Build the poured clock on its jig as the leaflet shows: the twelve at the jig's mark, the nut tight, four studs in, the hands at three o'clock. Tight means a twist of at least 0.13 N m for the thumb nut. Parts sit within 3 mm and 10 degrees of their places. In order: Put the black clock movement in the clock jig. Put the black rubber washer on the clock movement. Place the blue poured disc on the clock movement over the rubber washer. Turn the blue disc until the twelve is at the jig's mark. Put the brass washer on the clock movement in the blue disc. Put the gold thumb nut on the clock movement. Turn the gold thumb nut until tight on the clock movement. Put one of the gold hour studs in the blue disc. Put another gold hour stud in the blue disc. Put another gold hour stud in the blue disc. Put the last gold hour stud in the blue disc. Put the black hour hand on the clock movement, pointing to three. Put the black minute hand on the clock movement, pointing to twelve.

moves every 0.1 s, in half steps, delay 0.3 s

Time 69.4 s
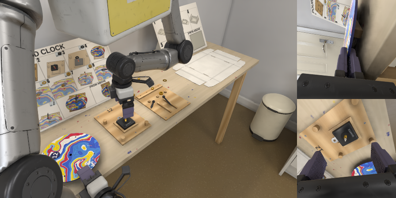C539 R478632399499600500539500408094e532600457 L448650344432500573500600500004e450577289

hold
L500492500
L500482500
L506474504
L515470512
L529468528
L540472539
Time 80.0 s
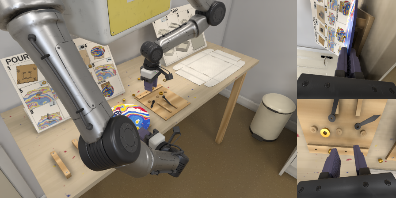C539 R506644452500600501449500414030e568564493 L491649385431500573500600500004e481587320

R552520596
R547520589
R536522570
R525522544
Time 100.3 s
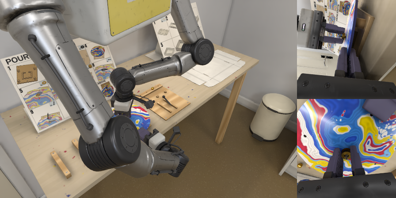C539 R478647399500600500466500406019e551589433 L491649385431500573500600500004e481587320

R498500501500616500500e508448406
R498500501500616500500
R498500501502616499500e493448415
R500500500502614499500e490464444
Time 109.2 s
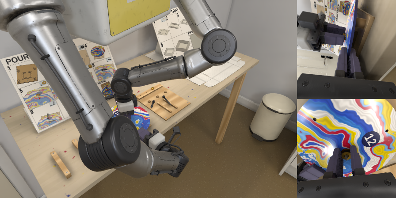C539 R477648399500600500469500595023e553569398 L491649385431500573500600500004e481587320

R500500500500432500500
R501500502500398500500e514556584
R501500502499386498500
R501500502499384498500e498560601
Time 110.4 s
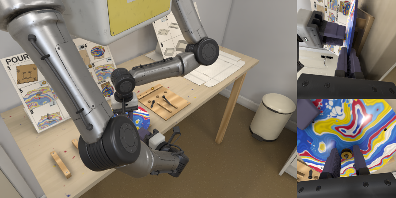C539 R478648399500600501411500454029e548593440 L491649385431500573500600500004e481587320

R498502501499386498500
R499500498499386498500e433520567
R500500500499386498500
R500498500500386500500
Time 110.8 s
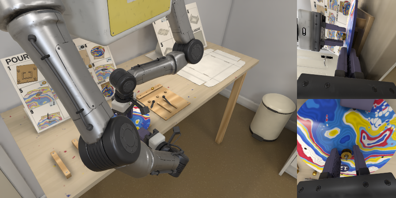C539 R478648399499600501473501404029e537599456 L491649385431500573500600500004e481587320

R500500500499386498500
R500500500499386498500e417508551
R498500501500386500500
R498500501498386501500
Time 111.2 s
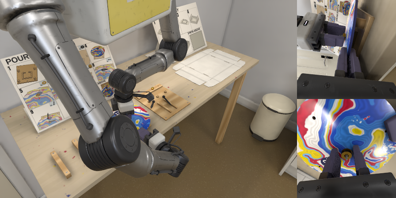C539 R478648399499600500551501414029e522602468 L491649385431500573500600500004e481587320

R499500498499386498500
R500500500499384498500
R499498498500384500500e399488526
R500500500500410500500
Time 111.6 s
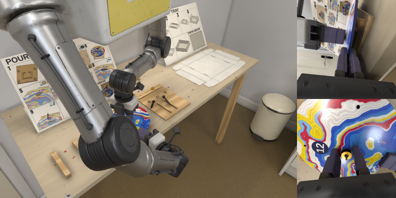C539 R478648400499600500598501478029e505602476 L491649385431500573500600500004e481587320

R498500501500454500500
R502500499499488498500
hold
R500500500500500500471
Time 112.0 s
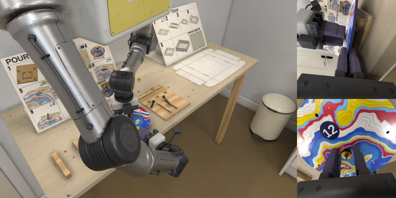C539 R477648400499600500589501546029e489600480 L491649385431500573500600500004e481587320

hold
hold
hold
hold
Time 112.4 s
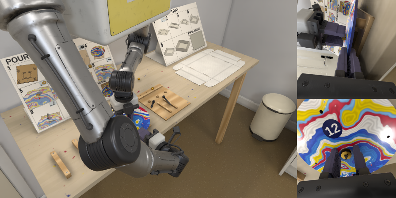C539 R478648399500600500588500548027e489600480 L491649385431500573500600500004e481587320

hold
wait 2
R500498500500546500500
R500498500500592500500
R502500499500614500500
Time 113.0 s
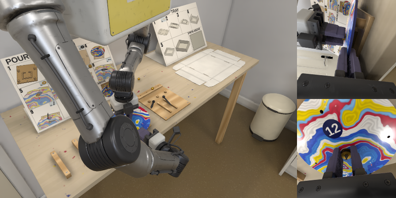C539 R478648399500600500588500548020e489600480 L491649385431500573500600500004e481587320

R500500500500616500500
R500500500500616500500e588504466
R500498500500616500500
R500498500500616500500
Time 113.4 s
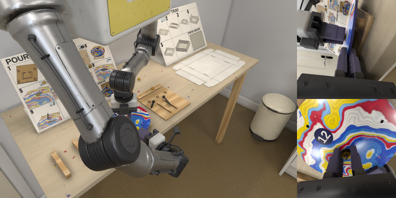C539 R478648400500600500599500490019e507602476 L491649385431500573500600500004e481587320

R500500500500616500500
R500500500500616500500e576490447
R500500500500616500500
R498500501500616500500
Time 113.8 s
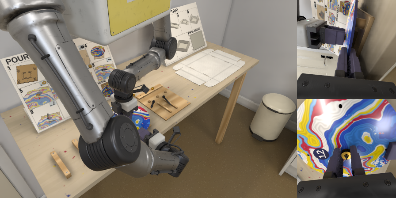C539 R478648400500600500560500420019e524601467 L491649385431499573500600501004e481587320

R498500501500614500500e564480434
R498500501501614502500
R497500499501614502500
R497498499500616500500e551468422
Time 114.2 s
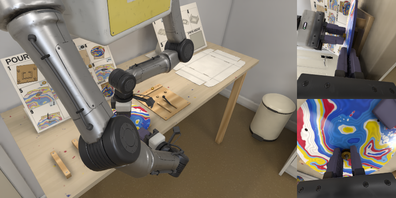C539 R478648399500600500483500401019e538598454 L491649385431500573500600500004e480587320

R497498499500614500500
R500500500500614500500
R500500500500614500500e534458413
R500500500500616500500
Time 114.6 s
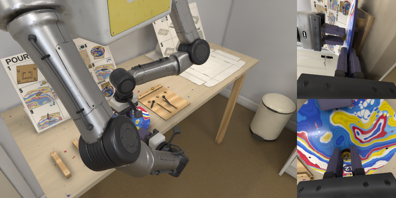C539 R478648399500600500412501453019e549592438 L491649385431499573500600501004e481587320

R500498500500616500500e519452410
R500498500500614500500
R500498500500614500500e501446408
R499500498502614499500
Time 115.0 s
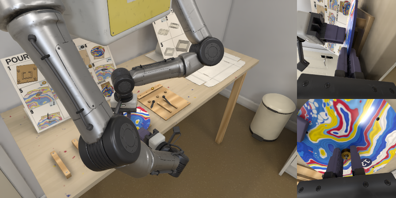C539 R478648399500600500403500523019e555582420 L491649385431500573500600500004e481587320

R500500500502608499500e485444412
R500498500500568500500
R500498500500528500500
hold
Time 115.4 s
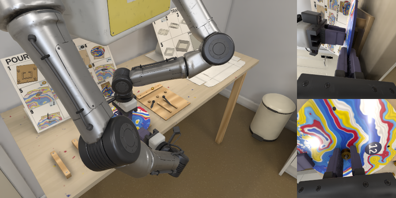C539 R478648399501600500449500586019e553571401 L491649385431500573500600500004e481587320

hold
hold
hold
hold
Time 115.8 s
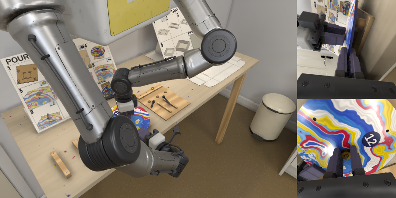C539 R478648399501600500469500595019e553569398 L491649385431500573500600501004e481587320

hold
hold
R500498500500500500514
R500498500500500500510
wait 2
R500500500
hold
R500500500500476500500
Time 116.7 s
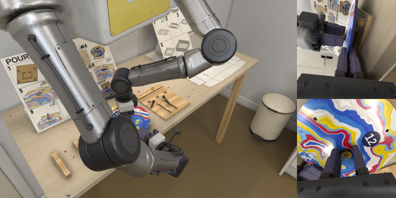C539 R478648399501600500469500595033e553569398 L491649385431500573500600500004e481587320

R498500501500432500500e512538555
R498500501500398500500
R501500502500386500500e508560597
R500500500498384501500
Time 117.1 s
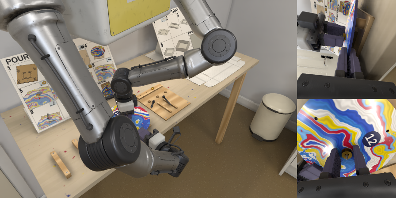C539 R477648399500600500450500587029e554572403 L491649385431500573500600500004e480587320

R501502502498386501500e489556600
R500502500499386498500
R501500502500386500500e472548593
R498500501500386500500
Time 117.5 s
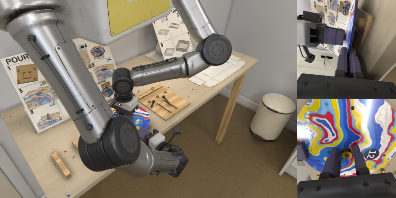C539 R478648399500600500403500523029e554583422 L491649385431500573500600500004e481587320

R499500503500386500500e457542588
R498502501499386498500
R498502501499386498500
R499500498499386498500e442528576
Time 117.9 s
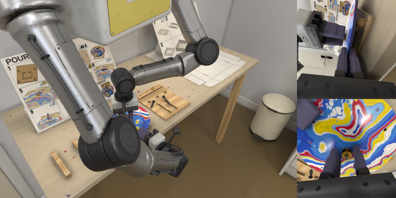C539 R478648399499600501411500454029e548593440 L491649385431500573500600500004e481587320

R502500499500386500500
R500500500498386501500
R500500500497386499500
R498500501499386498500e424516560
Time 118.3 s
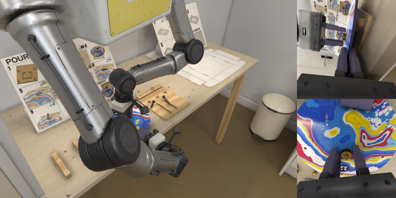C539 R478648399500600501473501404029e537599456 L491649385431500573500600500004e481587320

R498500501500386500500
R498500501500386500500
R499500498499386498500
R499500498499386498500e409500542
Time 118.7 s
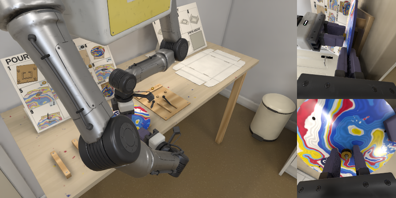C539 R478648400499600500551500414029e522602468 L491649385431500573500600500004e481587320

R498500501500386500500
R498498501500386500500
R499498498499386498500
R499500498499410498500
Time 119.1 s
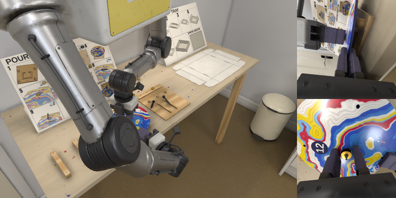C539 R478648400499600500599501488029e504602477 L491649385431500573500600500004e481587320

R498500501500452500500
hold
hold
R500500500500502500471
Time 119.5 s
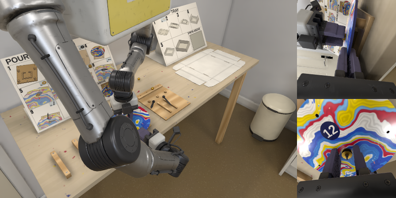C539 R477648400500600500589500546029e490600480 L491649385431500573500600500004e481587320

hold
hold
hold
hold
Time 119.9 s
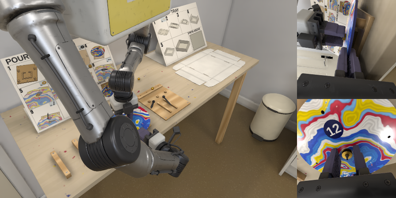C539 R477648399500600500588500548029e490600480 L491649385431500573500600500004e480587320

hold
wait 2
R497500499500542500500
R499500498500584500500
R502500499498606501500e584512480
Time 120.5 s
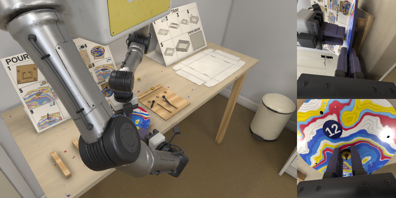C539 R477648400500600500588500548019e490600480 L491649385431500573500600500004e481587320

R500500500498608501500
R500500500500608500500
R500500500500608500500
R500500500500606500500
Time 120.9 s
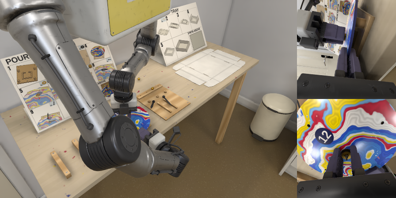C539 R478648400500600499599500484019e505602476 L491649385431500572500600500004e481587320

R498500501500608500500e574494456
R498500501500608500500
R498500501500606500500
R498500501500606500500
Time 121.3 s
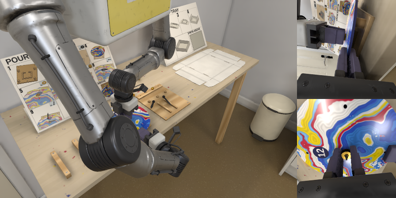C539 R478648400500600500568500427019e522602468 L491649385431500572500600500004e481587320

R498500501500604500500e559484445
R499500503500586500500
R499500503500568500500
R499500503501558502500
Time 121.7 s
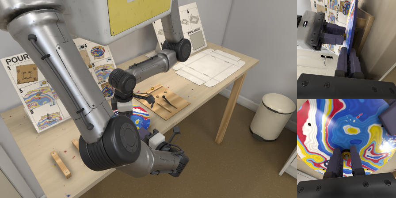C539 R478648399500600500500500400019e536599457 L491649385431500572500600500004e481587320

R499500503503558501500
R499500503502556499500e523488464
R499500503500556500500
R499500503500556500500
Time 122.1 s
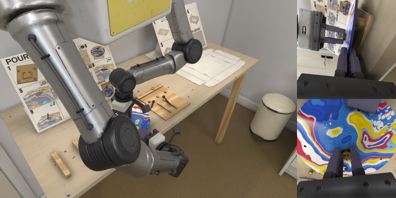C539 R478648399500600500452500412019e543596449 L491649385431500573500600500004e480587320

R498498501500556500500
R496498501500556500500
R498500501500556500500e518484462
R498500501500556500500
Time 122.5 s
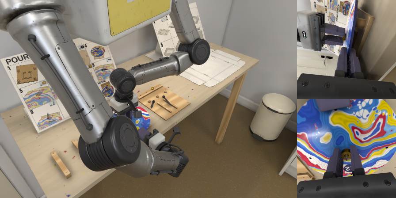C539 R478648399500600500421500438019e548593441 L491649385431500573500600500004e480587320

R498500501500556500500
R498500501500558500500
R499500503502558499500e514478457
R499500503502556499500
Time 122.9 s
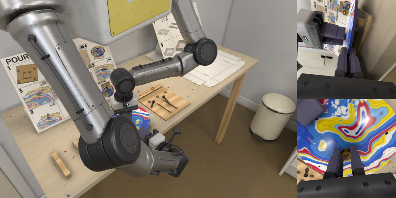C539 R478648399500600500402500479019e551589432 L491649385431500573500600500004e480587320

R499500503500554500500
R499500503500542500500
R499500503500528500500
R498500501502520499500
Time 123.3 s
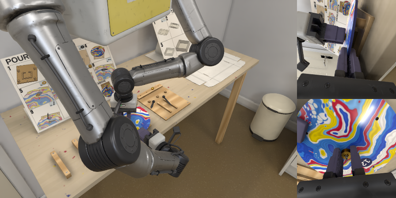C539 R478648399501600500401501513019e554584423 L491649385431500573500600500004e480587320

R500500500503520501500
R499500503500498500500
hold
hold
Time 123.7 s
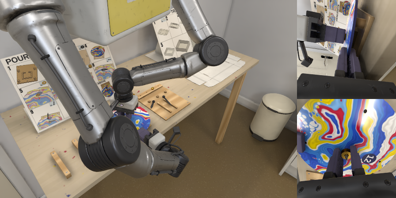C539 R478648399501600501406500535019e555582418 L491649385431500573500600500004e480587320

hold
hold
R498500501500498500514
R498500501500498500510
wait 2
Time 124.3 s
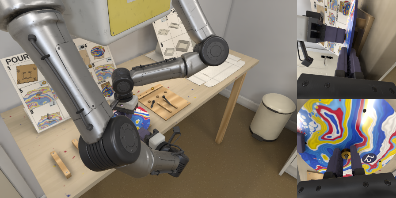C539 R478648399501600500405501531019e554582419 L491649385431500573500600500004e481587320

hold
hold
hold
hold
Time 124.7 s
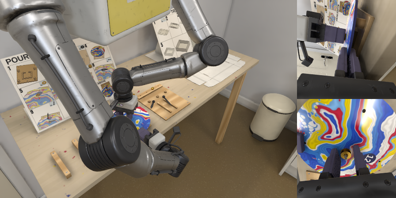C539 R478648399501600500405501530029e554582419 L491649385431500573500600500004e481587320

hold
hold
R501502502
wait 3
R500478500500500500492
R499458504
R494454532e509498512
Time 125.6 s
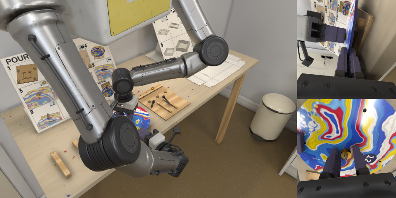C539 R478648399501600500405501530029e554582420 L491649385431500573500600500004e481587320

R492468565500498500500e506510534
R487488592e501520549
R485504599e496524555
R484516602501500502500e494526560
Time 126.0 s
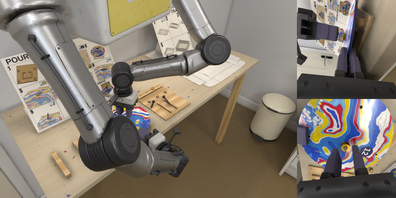C539 R477641403501600500405501530021e556582422 L491649385431500573500600500004e480587320

R485522601501498502500e493524562
R487526594e491522558
R488530583e489518553
R490532561
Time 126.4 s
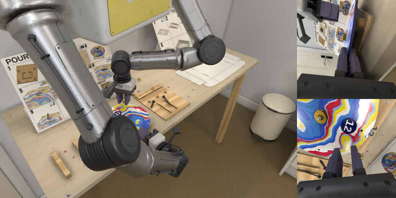C539 R474642423500600500404500529021e555587434 L491649385431500573500600500004e480587320

R495530538
R498518518
hold
hold
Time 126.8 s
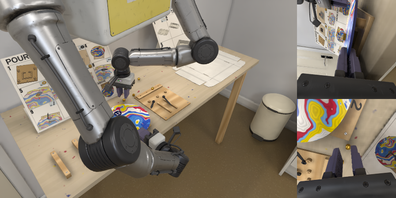C539 R472649439500600500404500529021e553590442 L491649385431500573500600500004e481587320

hold
R504508501
R508518504
R506522504
R501520504
